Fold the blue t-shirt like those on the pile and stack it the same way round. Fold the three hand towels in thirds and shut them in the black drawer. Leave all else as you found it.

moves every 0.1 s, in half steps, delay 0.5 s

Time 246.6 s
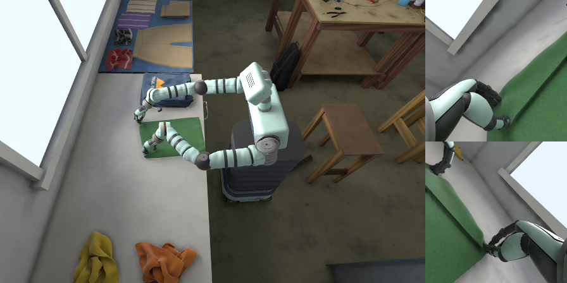C558 R402777459480597487420476445000t511539603i519548604m503540603e498737499 L426777406495600499589505545029t513482605i518441606m503440605e506730368

Lt500494500i500507500m500505500
Lt501493499i499508499m500505500
Lt501492499i499508499m500505500
L502502498t501492499i500508498m500505500
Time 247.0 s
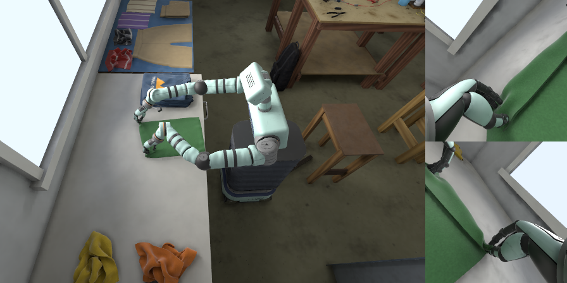C558 R402777459480597487420476445000t511539603i519548604m503540603e498737499 L426777407495600499589505545018t512478605i518449606m504446605e506730368

Lt501498500m500505500
Lt500498499i500502499m500506499
L504502501m500506500
Lm500506500
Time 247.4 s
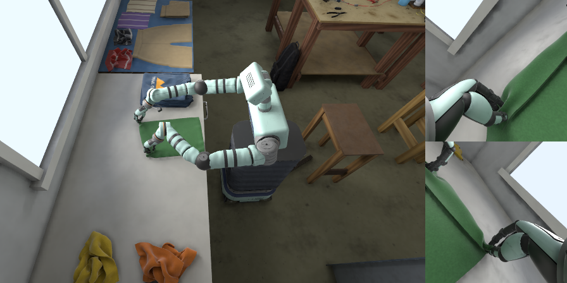C558 R402777459480597487420476445000t511539603i519548604m503540603e498737499 L426777407495600499589505545008t512474605i518455606m504452605e506730368

Lt501490498i499506498m500502499
Lt503476491i498514493m500506495
Lt505465483i497521488m501510493
L502498498t505462480i496524485m501511492
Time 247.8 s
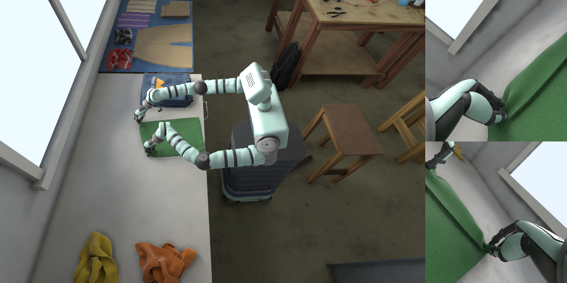C558 R401777459481597487420476445000t511539603i519548604m503540603e498737499 L426777406495600499589505545004t512475605i518459605m504457606e506730368

L500488498500502500500m502511493
L499478496500506500500
L499468494500510500500
L499462494500512500500
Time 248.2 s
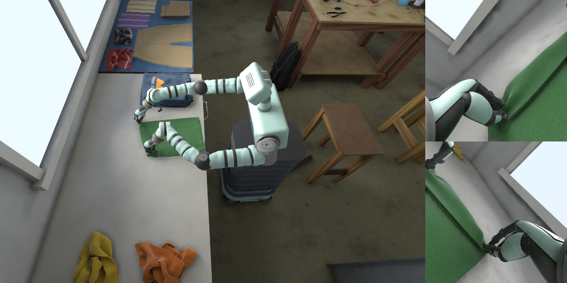C558 R401777459481597487420476445000t511539603i519548604m503540603e498737499 L426777407495600499589505545001t512473605i518460605m503459605e506730368

L497462491500510500500
L497464491500510500500
L499472496500508500500
hold
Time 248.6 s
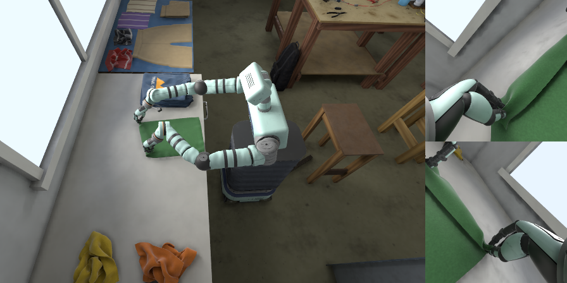C558 R401777459481597486420476445000t511539603i519548604m503540603e498737499 L426773406495600499591505541000t512471604i518460605m503458605e506728366

hold
hold
hold
hold
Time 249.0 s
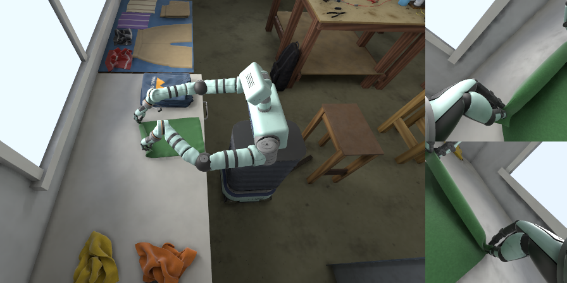C558 R401777459481597487420476445000t511539603i519548604m503540603e498737499 L425767405495600499594505535000t512471604i518460605m503458605e506726364

L503498496
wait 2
R508496499 L504494499
R511484496502502498500 L503488490500502498500
R516470490503504496500 L505480481501506496500
R520460489503506496500 L505474477501508496500
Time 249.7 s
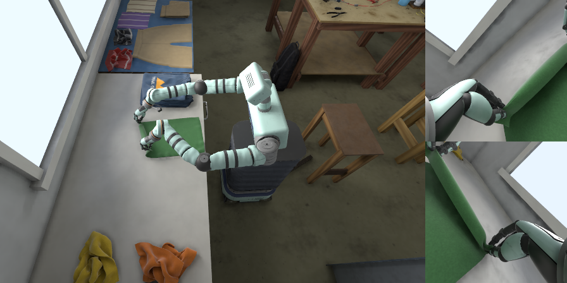C558 R401777459481597487420476445000t511539603i519548604m503540603e498737499 L424766404495600499594505534000t512471604i518460605m503458605e506725364

R524458491503508496500 L507472477501508496500
R527460492503508496500 L509474481501508496500
R529462496505508495500 L510476485503508496500
R530468500505508495500 L511480494503506494500
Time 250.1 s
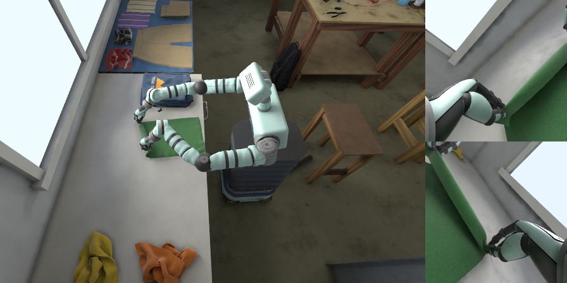C558 R402776458481597487420477445000t511539603i519548604m503539603e498736500 L424765403496600499594504534000t512471604i518460605m503458605e506725363

R534472501503506494500 L514482498501506494500
R538474504503506492500 L522482501501506494500
R540476506503506492500 L528484502501506494500
R541478508503506492500 L534486505501504494500
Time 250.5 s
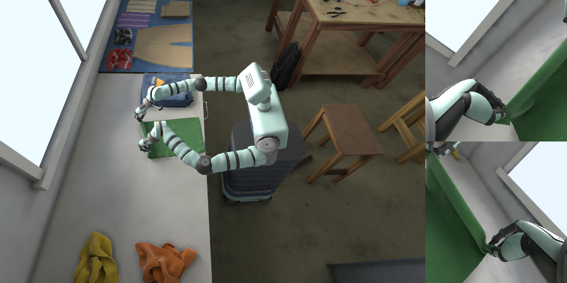C558 R406767456484598491416481450000t511539603i519548604m503540603e498733507 L425760398499600500596501527000t512471605i518460605m503458605e508722357

R541484508503506492500 L535488507501504496500
R541488508503504492500 L535490507501504496500
R537490510503504494500 L532492505503504494500
R523494507 L520494503
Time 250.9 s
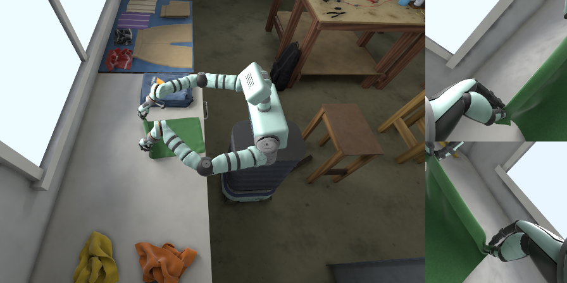C558 R413763456487599494413486453000t511539603i519548604m503540603e499731511 L428757398503600501597497523000t512471605i518460605m503458605e508721356

hold
R504498501500500498500
hold
L504496499
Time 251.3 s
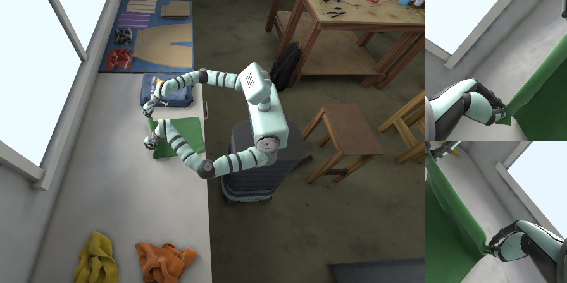C558 R421760458492600497410491457000t511539603i519548604m503540603e500730518 L435755400506600501598494520000t512471605i518460605m503458605e509720352

hold
hold
hold
R516498504503502494500 L516502502501500496500
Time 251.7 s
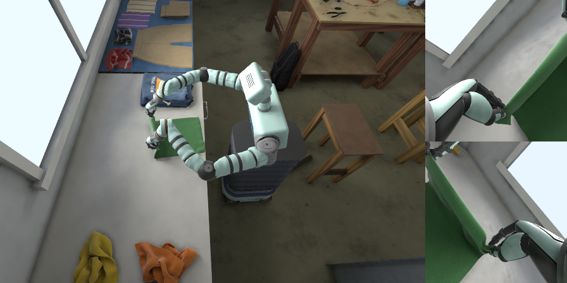C558 R424759459493600498410493458000t511539603i519548604m503540603e501729520 L437754400508600502598492519000t512471605i518460605m503458605e510719351

R531502509503504490500 L530508504501500492500
R539504510504504488500 L536510505501500492500e503498492
R541506508506504487500 L540512506501500490500
R542508506506506485500e503488509 L540514504502500488500
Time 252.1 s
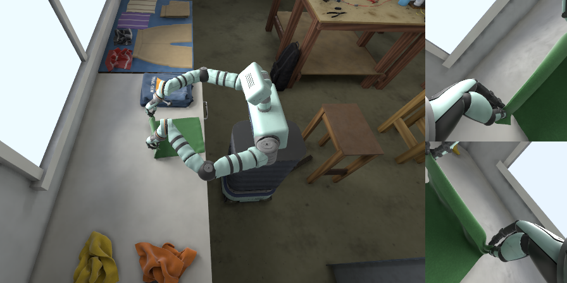C558 R424759459493600498410493458000t511539603i519548604m503540603e501729520 L438754400508600502598492519000t512471605i518460605m503458605e510719350

R542510506506506485500 L540520504502500488500
R543514508506506485500 L540522504502500488500
R544516506507506483500 L542522504502500488500
R544520506507504483500 L544526506501500490500
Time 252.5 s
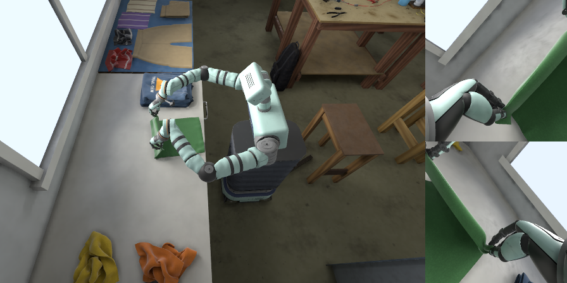C558 R430760460500600500408500460000t511539603i519548604m503540603e502729522 L443757401512599503597487519000t512471605i518460605m503458605e511719349

R539522508506504485500 L540528506501500492500
R525526506504502486500 L526530502501500494500
R512530502503502490500 L512532500
R504532501 L504534501500500500500
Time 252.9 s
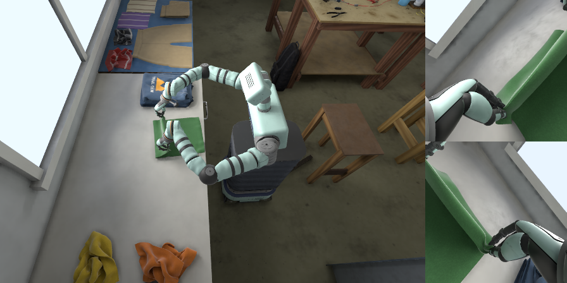C558 R441764462513599505407514466000t511539603i519548604m503540603e503726526 L453762403522597504596478519000t512471605i518460605m503458605e512720345

R500528500500500498500 L500530500499500504500
R500514500 L500516500
L502502500
hold
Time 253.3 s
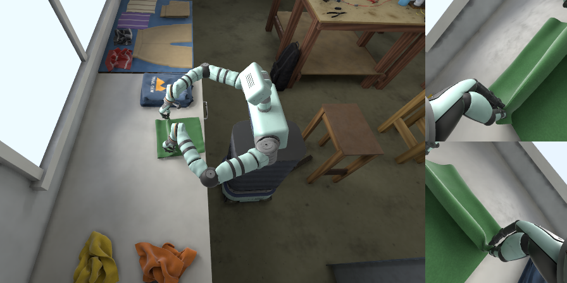C558 R446769463522597507408523468000t511539603i519548604m503540603e503727527 L459769403526597505595474518000t512471605i518460605m503458605e513722344

hold
Rt507529482i497481490 Lt505465482i496523486
Rt505518490i498488495m501499499 Lt503475489i498513493m501504497
Rt503495500i498504500m500512502 Lt501497498i500493500m500489500
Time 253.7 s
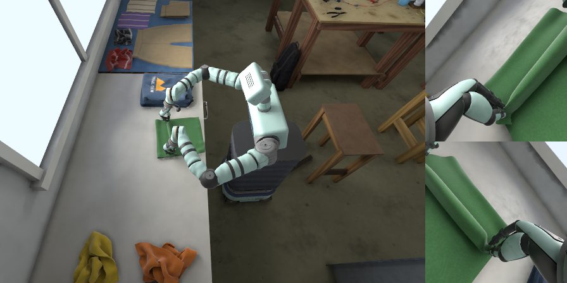C558 R446775463524597508408525468000t511539603i519548604m503540603e503730526 L459774404524597504595475519000t512471605i518460605m503458605e513726344

Rt502477502i499515501m500522503 Lt500514500i500477501m500478501
Rt502474502i498517501m499520502 Lt500517500i500477500m500481500
Rt501479500i499513500m501514500 Lt500516500i499482499m500487499
Rt500491500i500505500m501506500 Lt500507500i500494499m500495499
Rt500498500 Lt500502500i500499500m500499500
Ri500499500
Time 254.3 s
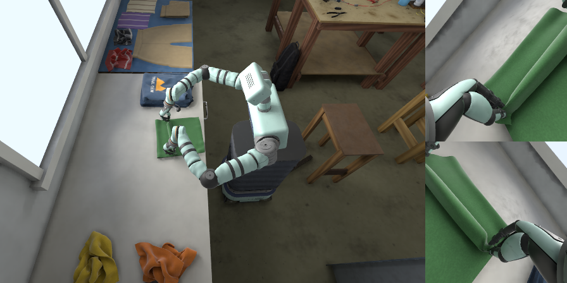C558 R446775463524597508408525468000t511536603i519551605m503546604e503730526 L459774404524597504595475519004t512470604i518455605m503452605e513726344

hold
hold
hold
hold
